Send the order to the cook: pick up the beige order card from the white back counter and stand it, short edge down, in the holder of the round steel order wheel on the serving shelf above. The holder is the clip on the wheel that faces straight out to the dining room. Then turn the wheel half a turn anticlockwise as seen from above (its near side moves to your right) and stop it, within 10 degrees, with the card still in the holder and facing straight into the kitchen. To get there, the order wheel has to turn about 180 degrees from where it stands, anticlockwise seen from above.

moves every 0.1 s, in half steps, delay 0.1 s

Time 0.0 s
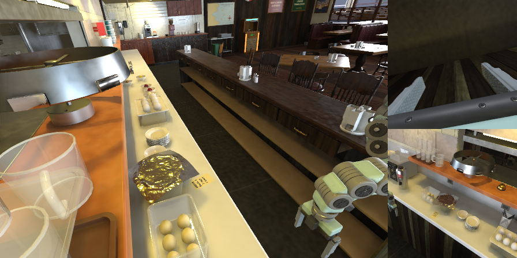C530 R599684348500600500533500406110e652617347

hold
R500496500
R500488500e498488498
R500476500e498474502
R498466500e500464500
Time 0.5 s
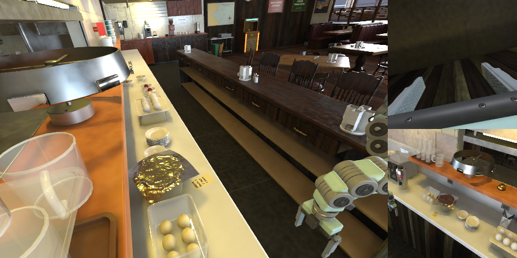C530 R599682348500600500533500406110e652616347

R500456500e500458498
R500446498e501452496
R500448498e500450500
R500452500e500452498
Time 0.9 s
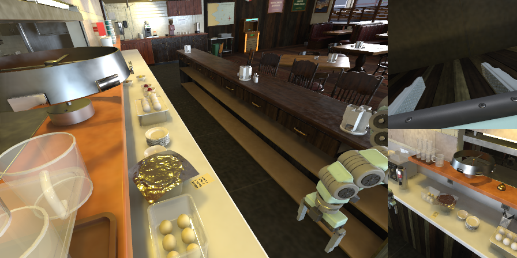C530 R599672348500600500533500406110e652607346

R500454502e498454500
R500454500e500454500
R500454500e500454498
R500458500e500458500
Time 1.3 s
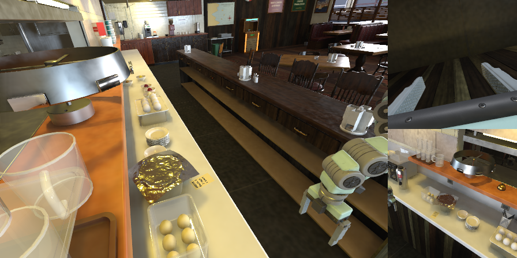C530 R599662348500600500533500406110e652597346

R498456500e498456500
R500456500e500454500
R500454500e502452500
R500454500e500454500
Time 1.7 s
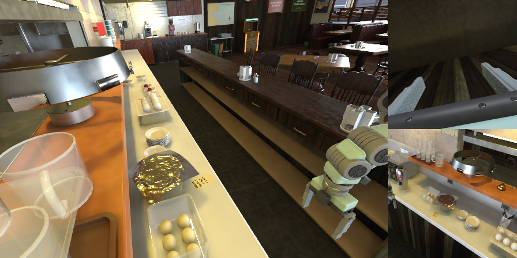C530 R599652348500600500533500406110e652587346

R500452500e500452500
R500454500e500454498
R500458500e500456500
R500466500e501458504
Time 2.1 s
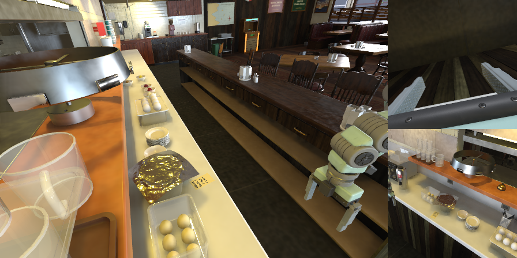C530 R599642348500600500533500406110e652577346

R500476500e499468504
R500486500e500484502
Re500496500
hold
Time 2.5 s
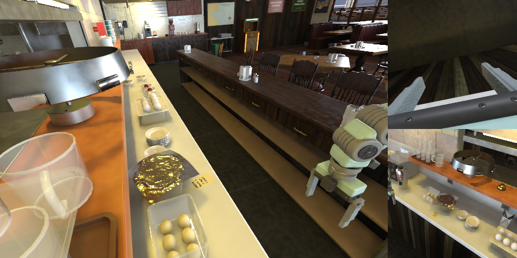C530 R598638348500600500533500406110e652571347

hold
R498498502500500502500
R486494514497500508500
R471490528493500517500
R453484539492500527500e510532512
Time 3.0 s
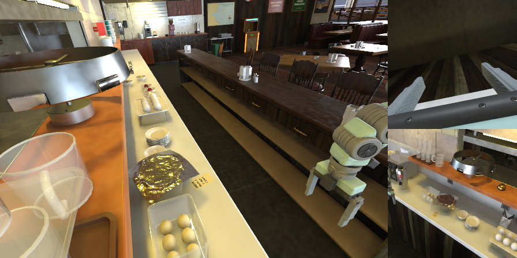C530 R597638349498600499533500406110e653571347

R442478547491500533500e506542523
R433472550490500537500e506528527
R435476550488500537500e512514528
R437476553490500537500e512510528
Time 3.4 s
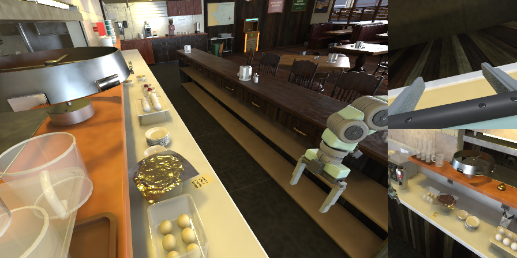C530 R586633358476597491533499406110e654576351

R438476555490502537500e506522535
R436474555490502537500e505532541
R436472555490500537500e503530543
R436472555490500537500e501534547
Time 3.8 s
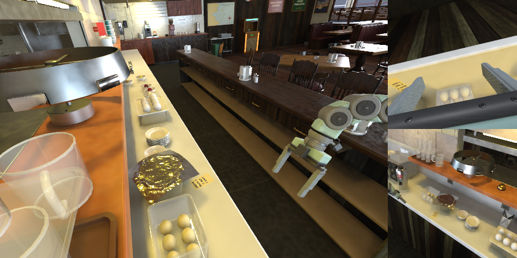C530 R573628369453586483533499406110e655580359

R439472553488500537500e500534549
R438470555488502539500e499542555
R443472554488502537500e498538550
R454474543491500531500e496526538
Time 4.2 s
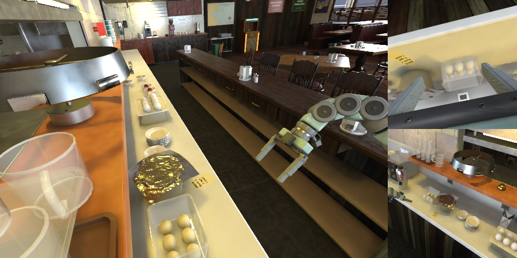C530 R559622380432570476533500406110e653587370

R467480531492500523500e497522530
R483492516e501518518
R493496507
R498498500500500502500
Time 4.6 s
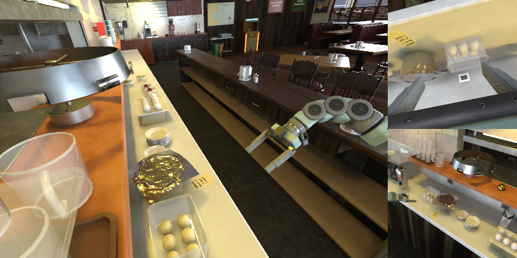C530 R552618387422557473533500406110e652592376

hold
hold
R498486500496500510500
R496474499493500519500e525518506
